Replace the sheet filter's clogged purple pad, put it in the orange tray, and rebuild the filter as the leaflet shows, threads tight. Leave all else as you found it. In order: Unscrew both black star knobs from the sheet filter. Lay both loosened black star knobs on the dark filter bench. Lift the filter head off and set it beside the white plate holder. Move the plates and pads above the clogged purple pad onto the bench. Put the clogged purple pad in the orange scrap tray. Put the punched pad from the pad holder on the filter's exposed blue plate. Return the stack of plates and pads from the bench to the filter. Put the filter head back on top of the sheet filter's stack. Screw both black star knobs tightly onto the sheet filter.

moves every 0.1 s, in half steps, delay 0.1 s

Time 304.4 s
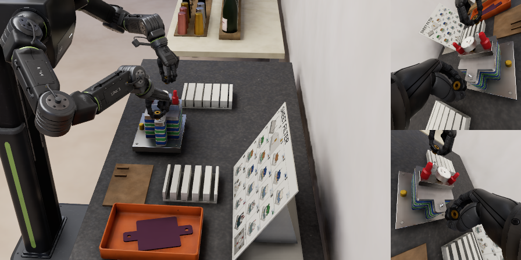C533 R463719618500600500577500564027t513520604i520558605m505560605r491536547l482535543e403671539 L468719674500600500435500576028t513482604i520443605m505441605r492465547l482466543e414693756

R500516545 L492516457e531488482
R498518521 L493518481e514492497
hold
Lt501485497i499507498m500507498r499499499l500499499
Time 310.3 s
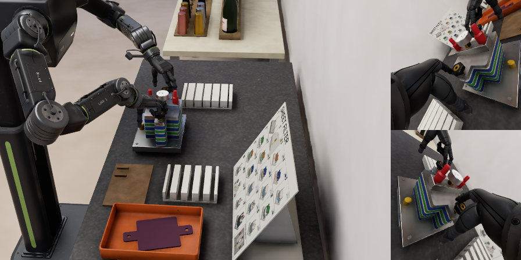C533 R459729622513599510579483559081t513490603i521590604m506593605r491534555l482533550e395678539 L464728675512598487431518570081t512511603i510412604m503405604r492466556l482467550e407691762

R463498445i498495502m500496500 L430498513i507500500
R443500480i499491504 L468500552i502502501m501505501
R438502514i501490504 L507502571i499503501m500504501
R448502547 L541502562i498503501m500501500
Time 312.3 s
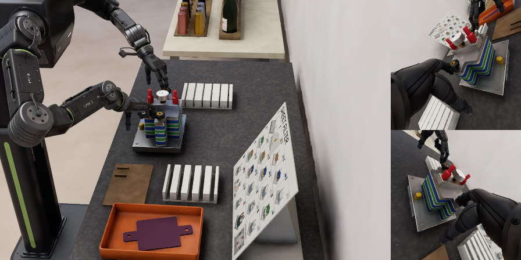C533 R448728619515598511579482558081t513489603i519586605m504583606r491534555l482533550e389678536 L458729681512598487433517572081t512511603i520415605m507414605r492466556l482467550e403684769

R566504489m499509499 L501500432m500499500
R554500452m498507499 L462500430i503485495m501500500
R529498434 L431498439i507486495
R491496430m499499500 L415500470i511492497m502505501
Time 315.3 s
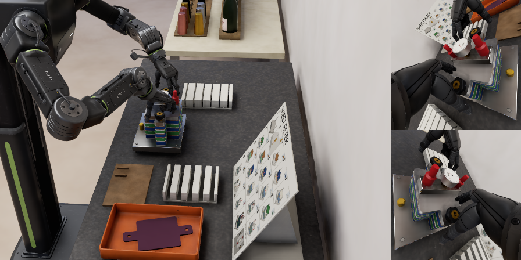C533 R464727625500600500580500560081t513490603i520589604m505590605r491534555l482533550e408679546 L467727667500600500431500573081t512511603i520411604m505410605r492466556l482467550e420693751

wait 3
R497500499500462500500t500503501i500497501m500497500 L498500501502484499500t500491502i500505501m500504500e502504495
R496500500500426500500t500508501i500491501m500491500 L498500501502468499500t500486502i500511501m500509500
R497498499500400500500t500511501i500488501m500488500 L497500499500456500500t500484501i500513501m500512500
R499496498502390499500t500512501i500489500m500488500 L497498499500450500500t500488500i500511500m500512500e502516479
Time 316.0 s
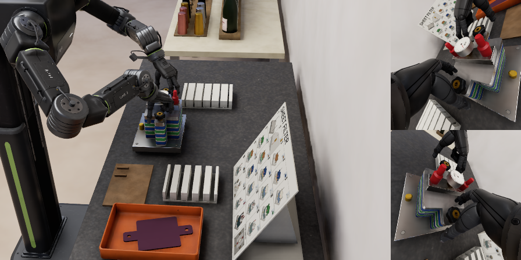C533 R463727625499600499563501578075t513495605i520582606m505584605r491534555l482533550e409677545 L467727667500600500424500565070t512501605i520420606m505416605r492466556l482467550e420693751

R502496499502388499500t500511500i500490500m500488500 L497498499500450500500t500491500i500510500m500512500e513504482
R501496502504386500500t500502500i500501500m500499500 L497498499500450500500t500496500i500503500m500505500e531486486
R501496502503386501500t500506500i500498500m500497500r500500499 L498498496500450500500t500497500i500504500m500505500e565440496
R499494503503392501500t500501500m500498500r500499500 L497498499500452500500t500496500i500500499m500501500e597392500
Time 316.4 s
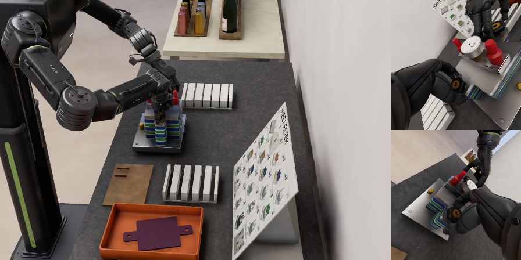C533 R464727625500600499503501600057t513505605i520574606m505574606r492534555l482533550e415672547 L467727666499600500408500540049t512491605i520429606m505428605r492466556l482467550e421695748

R499494503503422501500t500503500m500495500 L500498504502466499500t501490499i499503499m500503499r500500498l500500499e582396503
Rt500503500i500497500m500496500r500500501 Lt500499500i500501500m500501500r500500499l500500501
Ri500497500 Lt500503500m500502500l500500501
Ri500499500 L496498502500498500500r500500501l500500501
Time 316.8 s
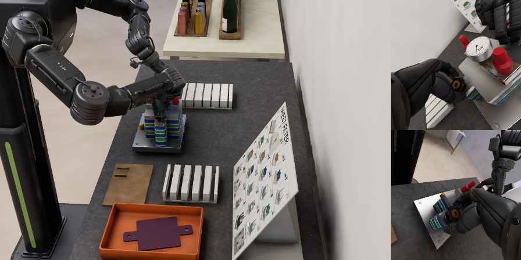C533 R464727625500600500462499593049t513508605i520571606m505569606r492534555l482533550e422672554 L468727667500600500403500523042t513485604i520432605m505430605r492466555l482467550e434680748

Rt500509499i500496500m500495499r500500498l500500499
Rt500501500i500500499m500499500r500500499l500499500
Rt500507499i500495499m500497499r500500499
Rt500496500i500501500m500503500r500500501l500500501
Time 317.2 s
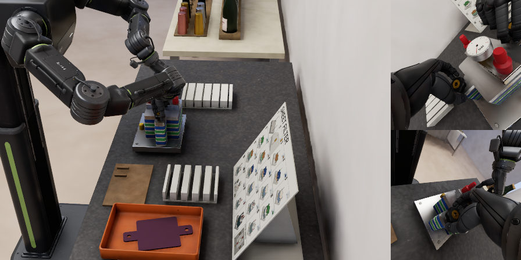C533 R464727625499600500462499592041t513513605i520568605m505566605r492534555l482533549e423672555 L467727667500600500402500522045t512489605i520432605m505432605r492466556l482467550e434680748

Rt500502500i500498500m500497500 Lt500497500i500503500m500503500
Rt500504500i500495500m500496500 Lt500495500i500505500m500505500
Rt500505500i500495500 Li500505500
Rt500504500i500495500m500495500 Lt500495500i500505500m500505500
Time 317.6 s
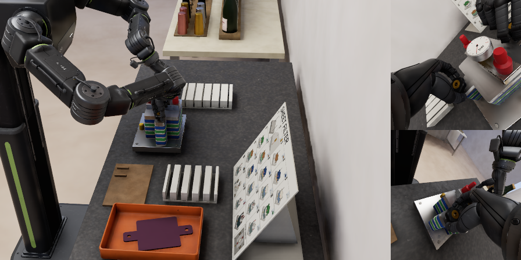C533 R464727625499600500462500592035t513516604i520564605m505563605r492534555l482533550e423672555 L467727667500600500402500522039t512486605i520435605m505435605r492466556l482467550e434680748

Rt500504500i500496500m500496500 Lt500496500i500505500m500505500
Rt500504500i500496500m500496500 Lt500496500i500505500m500505500
Rt499500500i501500500m501500500 Lt500496500i500506500m501500500
Rt501513497i499494499m500494498r500500499l500500499 Lt500495500i500501500
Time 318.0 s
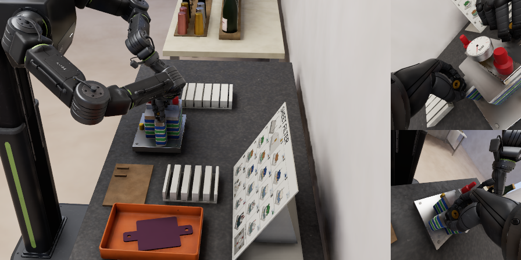C533 R464727625499600500462499592030t513518605i520561605m505560605r492534555l482533550e423672555 L467727667500600500402500522030t512482605i520440606m505439606r492466556l482467550e434680748

Rt502526492i499488497m499488496r500500497l501500498 Lt501493499i499504499m500504499
Rt504534486i498483495m499483494 Lt502480494i498511497m499511497r500500498l500500498
Ri498483495l501500498 Lt503469488i498518495m499517494
Rt504533485i498482494m500482493r500500498l501500498 Lt504467486i498519494m499517493r500500497l501500498
R496498502500506500500r500500498 L497498499500508500500t504466485i498520493m499518493l501500498
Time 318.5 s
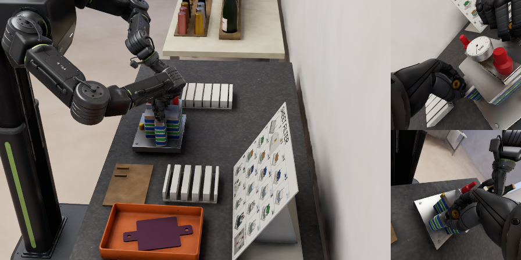C533 R464727625499600500462499592026t513521604i520560605m505559605r492534553l482533548e423672555 L467727667500600500402500522026t512480604i520441606m505440605r492466554l482467549e434680748

R496500502499542498500r500500498l500500498 L497498499500542500500r500500498
R496500502499582498500 L497498499500584500500m500518493r500500498l500500498e492452547
R497500499499614498500t504534485i498483495m498483493r500500498l500500498 L496498500500614500500r500500498l500500498
R497498499502626499500 L496500500498628501500
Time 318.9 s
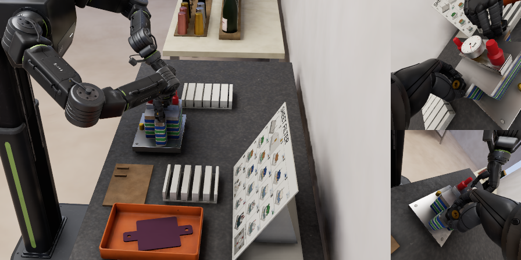C533 R464727625500600499489501599026t510520604i520558604m507559605r492534551l482533546e420672552 L467727667500600501413499549026t513479605i520441605m505441605r492466551l482467547e433677751

R499498498502630499500 L496500502499630503500r500500498l500500498
R497500499502632499500t509534486m498481493r500501498l500501499 L498500501496630502500
R499498498502632499500 L498498501498630501500
R499498498503634496500t511534485m498481492l500501499 L500498500496630502500i498521493r500499498l500499499
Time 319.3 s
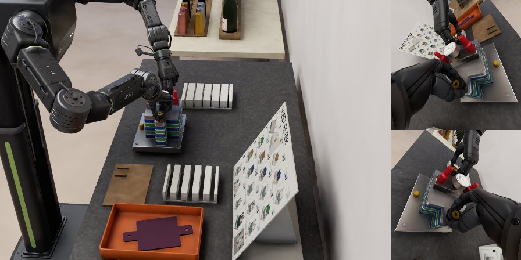C533 R463727626499600499551502586025t508521604i521558605m507560605r492534549l482533544e411672545 L467727667500600502462498592026t512479604i520441605m505440605r492466549l482467545e435665756

R499498498501634497500 L497498499496632502500
R499498498501628497500t512533485m497480491r500501499l500501499e528544551 L496498497496626502500
R499498498499594498500e536516540 L495498498496590502500
Rt513533485m497479491 L495498498498550501500t500466485r500499499l500499499
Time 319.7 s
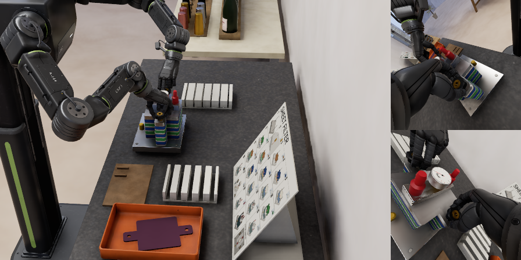C533 R464727626499600501598501519025t508522604i521558605m507561605r492535547l482535543e410682550 L468727667500600500542499591026t516479605i520441605m505442605r492465548l482466544e441664748

R498498496
Rt514534484m498480492r499501500
hold
Lt498466485m500515494r499499500
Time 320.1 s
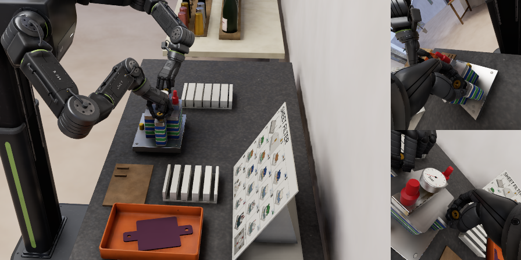C533 R464727626500600500600500506026t510521604i521558605m506560605r492536547l482535543e414682552 L468727667500600500554500584026t516480605i520441605m505442605r492465547l482465543e443665744

R496498497499500498500t507519495i498492498m499490497 L496498500500498500500t498481495i499510498m500508498
R496498497499496498500t499500500i500499500m501500500r501500500e504488495 L496498500500494500500t501500500i500499500m499500500r500501500
R496500497500494500500t499499500i500501500m500501500e507482492 L496498500500492500500t500501500m499499500r501501500
R499500498500490500500t499499500i500501500m500501500e509476491 L496498500500490500500t500501500i500498500m500499500
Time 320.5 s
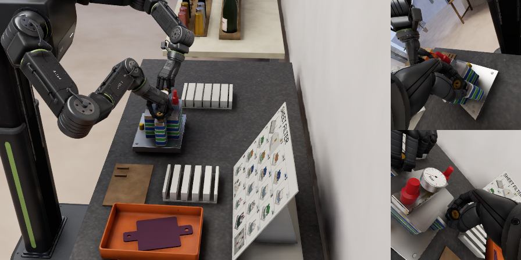C533 R464727626500600500600500507028t510520604i521560605m506561605r492536547l482535543e414681552 L467727667500600500553500585029t516482605i520440606m505441606r492465547l482465543e443665745

R497500499500472500500t499499500i500501500m500502500e500472482 L496498500500472500500t500501500i500498500m500498500
R497500499500438500500t499498500i500502500m500502500 L497498499500442500500t501502500i500497500m500497500
R497498499500410500500t501490500i500509500m500508500r500498502l500499503 L497500499500416500500t500508500i500492500m500492500r500501501l500501503e475482544
R497498499501392502500t502490500i499511500m499507500r499499503 L498498501500400500500t498509499m501492500r499501505
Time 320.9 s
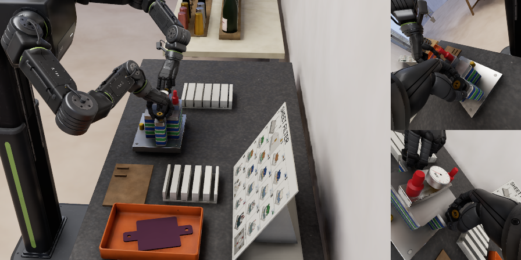C533 R464727625500600500596500529033t509517604i521563605m506564605r492536547l482535543e414677549 L467727667500600500533499594034t516484605i520437606m505438606r492465547l482465543e441664748

R497498499503386501500t503493500i499508500m499504500l500498505 L496498502500396500500t498506500i500496500l501502505
R500498500503386501500t502498500i499501500m499500500r500499505 L496498500498394501500t498501500l500500503
R502496499504386498500t501501500i500497500l500500502e523458502 L495498498497396499500r500500502l500500502
R504494500504388498500i500497500r500499504l501500501 L496498497497394499500r500500502l500500501
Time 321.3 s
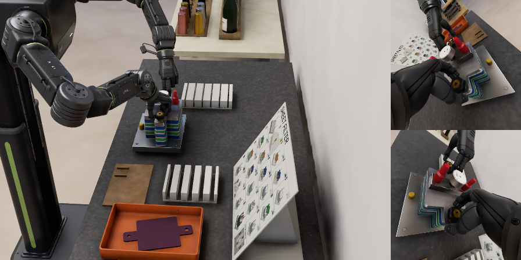C533 R463728625499600498558502581048t512509605i520571605m505569605r492534552l482533548e413667544 L467727667499600502474498597047t513491605i520431606m506431606r491466552l482466548e437661755

R503494501504386500500l501500501 L499496498496394497500l500500501
R502494504504386500500 L502496499498392496500r500500502l500500501
R498494505504404500500l500500501 L502496499498410496500r500500502
R496494506504438500500l500500501 L502496499498442496500
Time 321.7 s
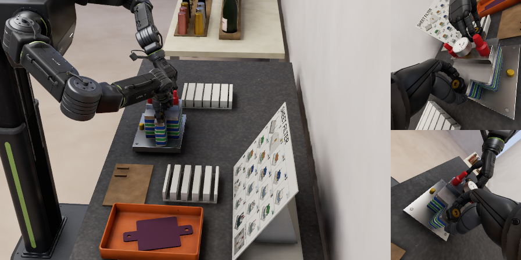C533 R464727625500600499497501600046t512510605i520569605m505569605r492533555l482533549e419664548 L467727667499600500424499564046t513490605i520431606m506431606r492466554l481466549e434669755

Ll501500501
hold
hold
Ll500501500
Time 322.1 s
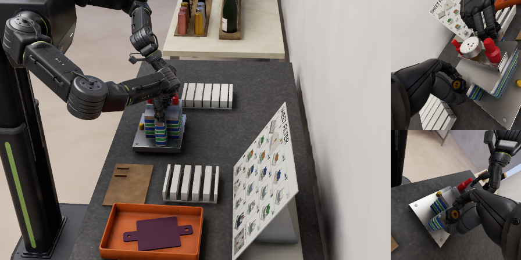C533 R464727625500600500478500598046t512510605i520569605m505569605r492533555l482533550e422666551 L467727667500600499413501550046t513490605i520431606m506431606r492466555l482466550e434673753

Rt500503500i500497500m500497500 Lt499498500i500503500m500503500
Rt500505500i500495500m500495500 Lt499495500i500505500m500505500l500501500
Ri500495500m500495500 Li500505500m500505500
Rt500504500i500495500m500495500 Lt500495500i500506500m500506500
Rt500504500i500495500m500495500 Lt500495500i500506500m500506500
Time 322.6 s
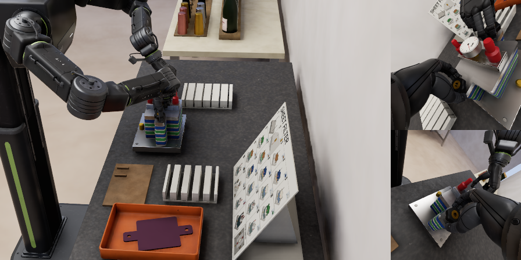C533 R464727626500600500478500598038t512514605i520564605m505565605r492533555l482533550e422666551 L467727667500600500413500550038t512487605i520436606m506435606r492466555l482467550e434673753

Rt500504500i500495500m500495500 Lt500495500i500506500m500506500
Rt500499500i500495500m500495500 Lt500500499i500506500m500503500
Ri500495500m500499500 Lm500500499
Rt501507499i499497500m500497499 Lt501485497i499507498m499507497r500500499
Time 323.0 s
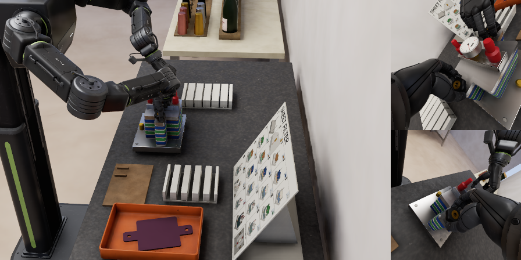C533 R464727626500600500478500598032t512515605i520559605m505559606r492533555l482533550e422666551 L468727667500600500413500550031t512485605i521442606m506440606r492466555l482467550e434673753

Rt502522495i499491497m500491496r500501498l500500499 Lt503472492i498512496m499513495r500500497l501500498
Rt502528492i498488496m500487495r500500497l500500498 Lt503472492i498512496m499513496
Rt502526492l501500498
R497498499500506500500i498487496m500487495r500500498l501501498 L497498499500506500500t504473491i498513495m500513495r500500498l501500498
R497498499500540500500t503526492r500500498l501501498 L496500500501536502500t505469489i497515495m500514495r500500498
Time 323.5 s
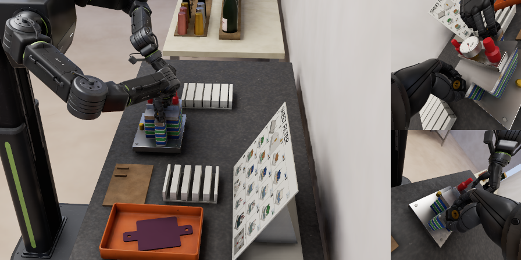C533 R464727625500600500478500598028t512518604i520557605m505558605r492533553l482533548e422666551 L467727667500600500413500550027t511482604i521443605m505442605r492466553l483467548e434673753

R497500499498576501500r500500498 L496500500501570502500t505468488i497516495m500515494r500500498l500500498e502456521
R497500499500604500500 L496500500501598502500t504468488r500500498l500500498
R499500498500614500500t505529490i498486496m499484494r500500498l500500498 L495500498500608500500t502467486i498519493m501516493r500500498
R501500497502618499500t508531488i497485495m498482493r500500498 L496500497498610501500t501468487i498521493m501517493r500500498l500499498
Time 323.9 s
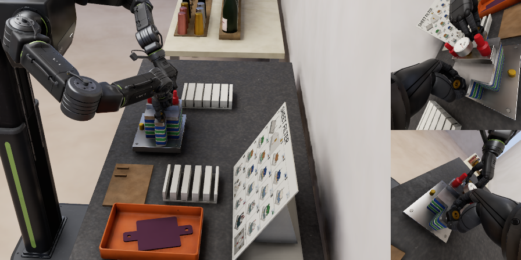C533 R463727626499600499504501600026t510519604i521556605m506559605r492534551l483534546e418664547 L467727667500600501428499569026t514480604i519441606m504442605r492466551l483467546e434667756

R504498498501620497500t510532487m498480492l500500498 L496500497498610501500t500468487r500499498
R503498496501622497500t512532487r500501498 L496500497498610501500
R504498495500624496500t514532487l500501499e495558521 L496498497498612501500
R505498493500624496500i496486495m497479491 L495498498498614501500t498469487r500499499l500499499
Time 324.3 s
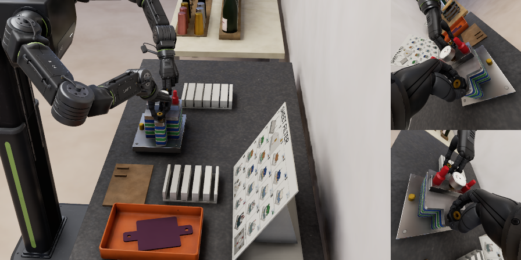C533 R463727626498600499571502570023t505521603i521554604m507560605r492534548l482534544e413668544 L468727667500600501491499600025t516479604i519441606m504442605r492466548l482466544e438660754

R506498490500620496500e524550546 L494498496498608501500
R507498487500588496500t520531487i496489496m496477490r500501499e525530539 L494498496499578503500t496469487i499522492
R507496483498552496500t516530488i497491496m496480492l500500499 L492498497499544503500
L492498497t495469487r499499499l500499500
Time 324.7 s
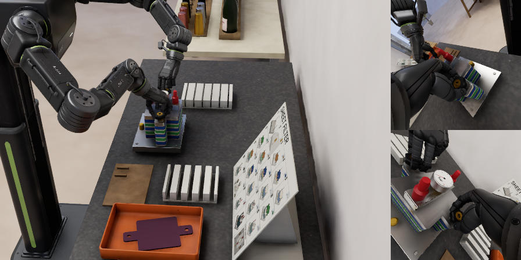C533 R463727628499600501598501520019t497523602i521549604m508561605r492534547l482535543e416677551 L468727667501600500543500590025t517479604i519440606m503442605r492465547l482466543e443663745

hold
Lt494469487
hold
R505496479496506502500t511515498i499497499m498490497 L493498499503500501500t496483495i499511497m501509497
